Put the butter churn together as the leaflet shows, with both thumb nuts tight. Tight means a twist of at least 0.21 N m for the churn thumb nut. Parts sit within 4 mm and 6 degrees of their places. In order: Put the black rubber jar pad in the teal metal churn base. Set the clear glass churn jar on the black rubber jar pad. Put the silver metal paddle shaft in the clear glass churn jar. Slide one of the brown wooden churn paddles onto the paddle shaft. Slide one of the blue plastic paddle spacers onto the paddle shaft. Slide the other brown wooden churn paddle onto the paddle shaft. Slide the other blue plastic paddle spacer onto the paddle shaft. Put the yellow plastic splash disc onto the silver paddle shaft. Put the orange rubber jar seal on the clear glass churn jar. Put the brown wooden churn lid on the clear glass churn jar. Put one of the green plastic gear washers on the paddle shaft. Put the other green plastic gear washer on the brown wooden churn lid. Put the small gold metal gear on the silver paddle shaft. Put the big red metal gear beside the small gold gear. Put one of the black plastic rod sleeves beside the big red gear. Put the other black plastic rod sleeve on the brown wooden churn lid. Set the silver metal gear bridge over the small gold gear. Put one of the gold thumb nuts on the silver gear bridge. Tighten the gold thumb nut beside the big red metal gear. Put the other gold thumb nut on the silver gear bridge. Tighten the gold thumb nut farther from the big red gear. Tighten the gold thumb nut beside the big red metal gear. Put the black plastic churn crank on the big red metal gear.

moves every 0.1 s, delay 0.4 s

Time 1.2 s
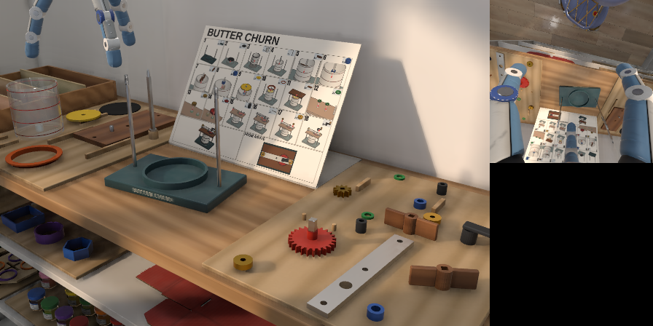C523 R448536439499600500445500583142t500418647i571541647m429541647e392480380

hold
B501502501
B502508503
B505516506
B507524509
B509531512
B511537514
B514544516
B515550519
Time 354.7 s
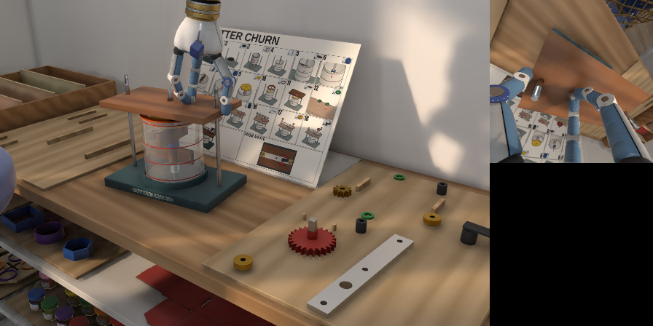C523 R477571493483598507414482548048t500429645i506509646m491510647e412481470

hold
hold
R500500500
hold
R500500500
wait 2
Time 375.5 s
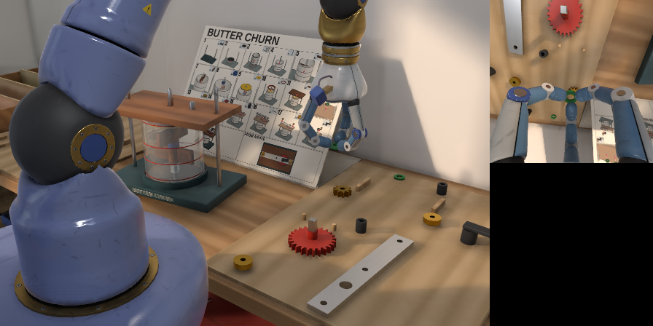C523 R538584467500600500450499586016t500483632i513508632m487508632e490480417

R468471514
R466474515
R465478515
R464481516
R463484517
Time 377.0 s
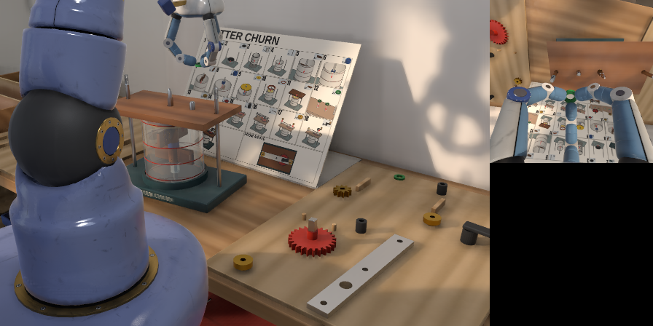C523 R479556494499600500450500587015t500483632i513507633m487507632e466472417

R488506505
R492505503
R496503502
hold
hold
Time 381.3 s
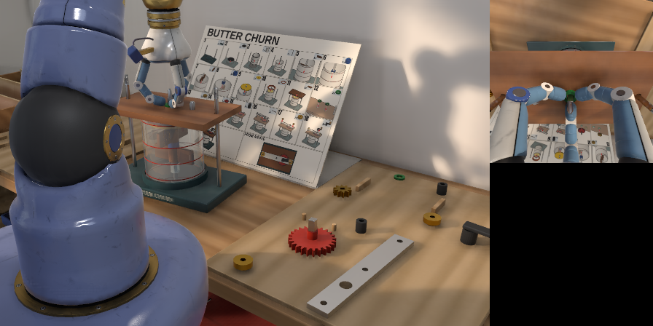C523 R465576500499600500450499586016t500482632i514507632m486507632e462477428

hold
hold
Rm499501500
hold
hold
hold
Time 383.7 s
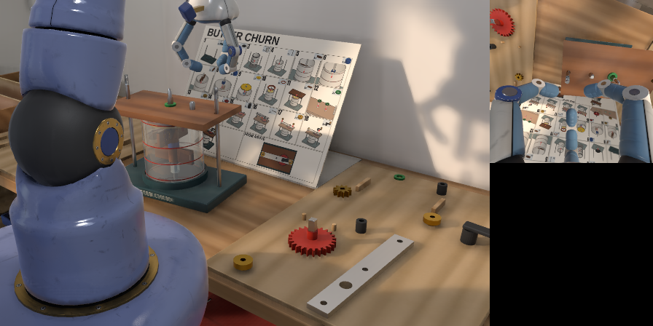C523 R490558489499600501440499580043t500471632i525515632m475515632e468471415

R541509489500495500500t500496505i504502505m496502505
R541511492500496500500t500499501i501501501m499501501
R541515495499498499500t500495506i505503506m495503506
R540518498t500499501i501500501m499500501
R539522502t500495506i505503507m495503507
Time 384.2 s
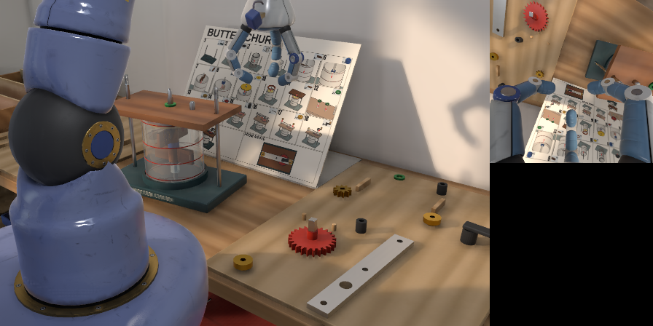C523 R514560479499600500432499573054t500465637i531518637m470518637e475472412

R538525504500500500500t500499501i500500501m500500501
R538526505t500495505i505503505m495503505
R538526506t500498501i500500501m500500501
R538526507500500499500t500493502i505503502m495503502
R538527507t500497501i502501501m498501501
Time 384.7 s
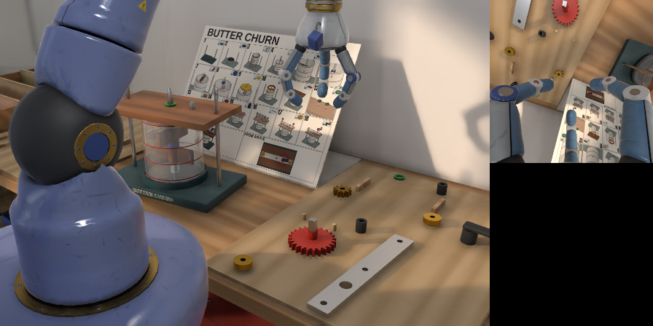C523 R536569477499600499429500570063t500461642i535520642m465520642e487479418

R538527507500500499500t500492501i506504501m493504501
R537527506t500500501i500500501m500500501
R533527507t500495500i504502500m496502500
R528526507500500499500t500494500i506503500m495503500
R520525508
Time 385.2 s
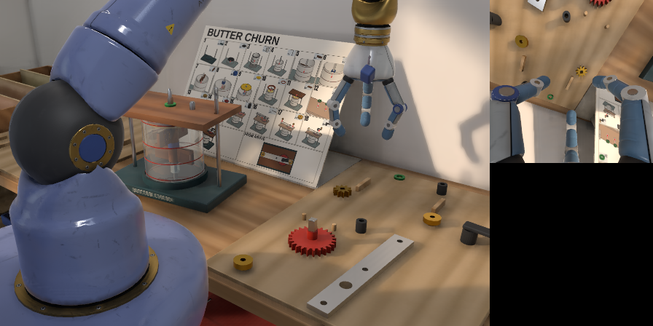C523 R557583480498600498429500570075t500454646i540523646m460523646e502495426

R512524509
R506521508
R504519507
R503514505
R502509504
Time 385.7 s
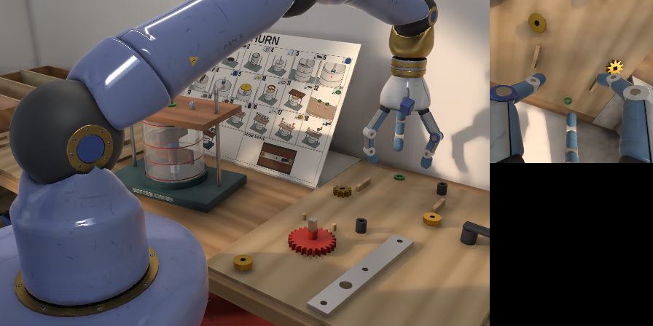C523 R573598482498600497428501570090t500446647i546526647m454526647e514516432

R500505502
hold
hold
hold
R501503500
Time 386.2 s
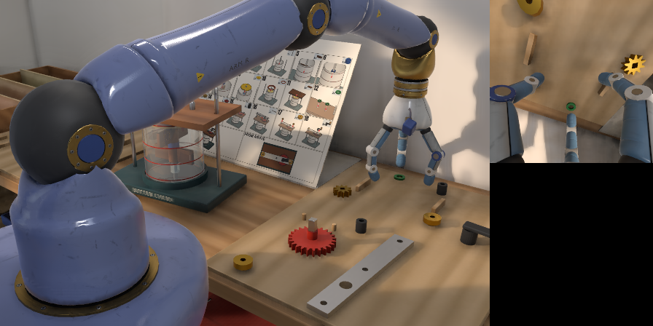C523 R576607486499600497429501570093t500445647i548527647m453527647e516526435

R501507501
R501508501
R500507500
R500506500
R501505500
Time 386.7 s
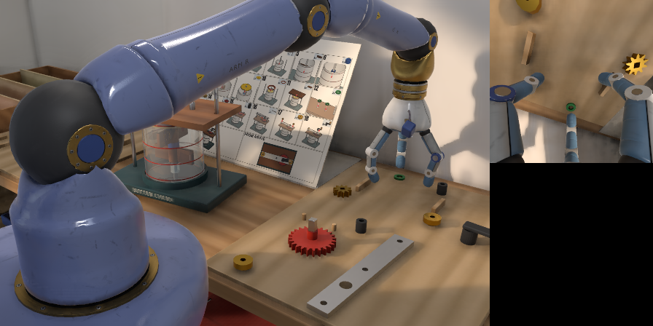C523 R576608486499600497429501570093t500445647i548527647m453527647e516526435

R501504500
R500504500
hold
hold
hold
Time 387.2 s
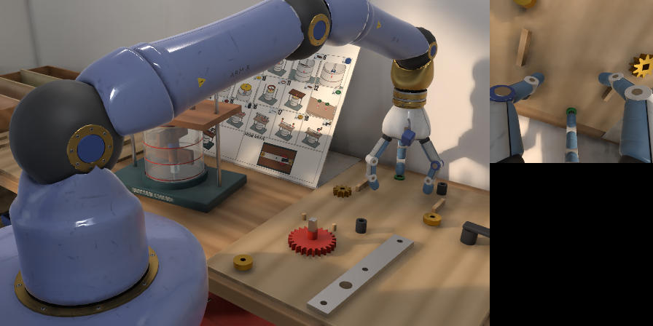C523 R576611486499600497429501570093t500445647i548527647m453527647e517529435

R500500500
R500501500
hold
hold
R500501500
hold
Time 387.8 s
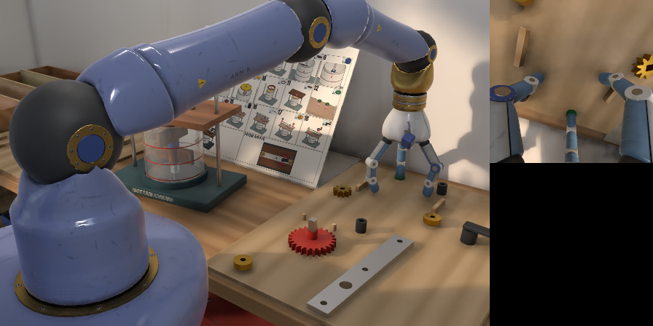C523 R576613486499600497429501570093t500445647i548527647m453527647e517530436

Rm499501500
hold
Rm498501500
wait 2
R498501496
R496501493
R496500492
R495500491
R495500491m502499501
R495500491m503499501
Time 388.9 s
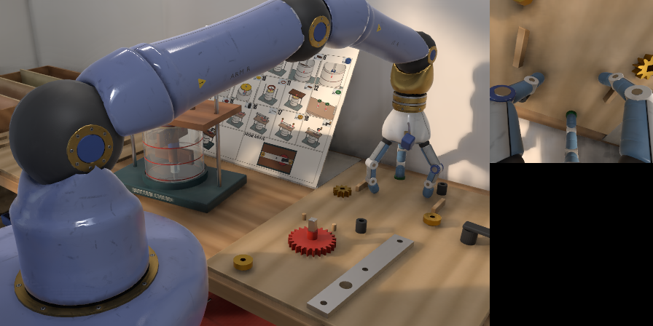C523 R576613486499600498429501570094t500445647i548527647m451528646e517529435

R495500491m503498501
R494501491m503498500
R494501491m503498500
R495501491m504499500
R496500492m504499500
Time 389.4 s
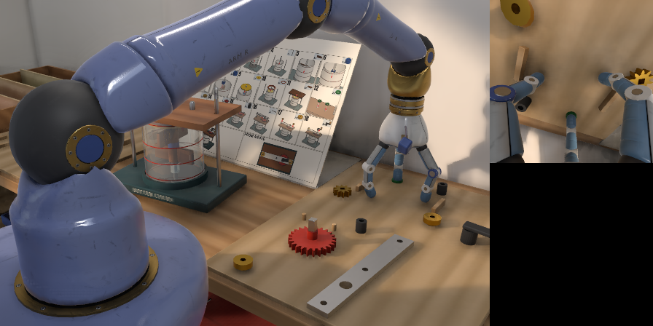C523 R574613482499600498429501570095t500445647i548527647m450528647e516521433

R497500494
R499500497
hold
hold
hold
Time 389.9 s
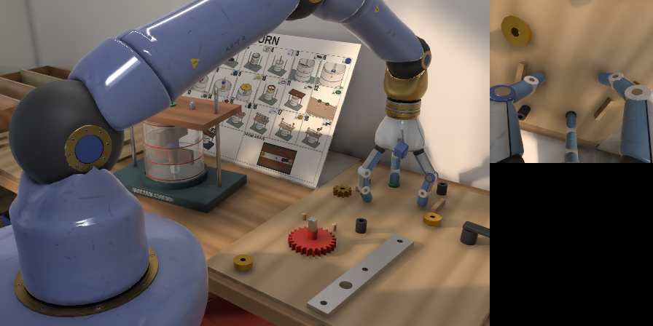C523 R570613477499600498429501570094t500445647i548527647m452527647e515514430

R499497500
R500493500t500502500i498499500
R500490502i496498500m504497500
R501491505500499500500t500505500i493496500m506496500
R502495509500497500500t500503500i497498500m504498500
R503498512501495500500t500506500i494497500m506497499
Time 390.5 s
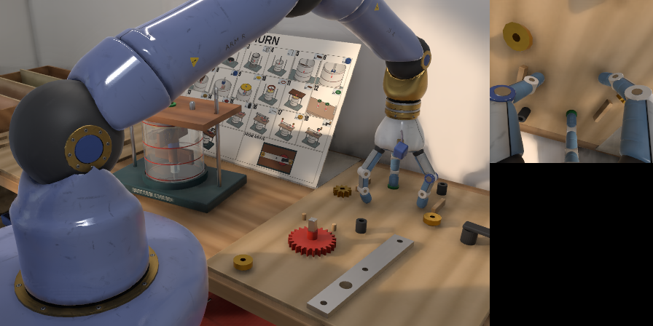C523 R570613476499600497429501570092t500445647i548527647m454527647e514514430

R503499514501494500500t500510496i491495494
R504499514501494500500t500512493i490494491m506496495
R503500514501495500500t500512490i490494488m509494489
R503499513501495500500t500512489i490494490m510494487
R502499512501495500500t500511492i491495494m510494491
